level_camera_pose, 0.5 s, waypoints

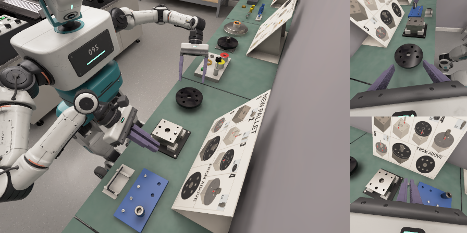R -78 566 313, 66 74 -14, -20 -1 -98, 8. L 73 612 706, -10 71 -69, -99 0 14, 100. Base. Camera 695, -1 79 61, 100 1 0
R480642328566574486480499402008 L518653426490571431401500514100 B500500500

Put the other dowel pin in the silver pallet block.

R482643357566575496494500400000
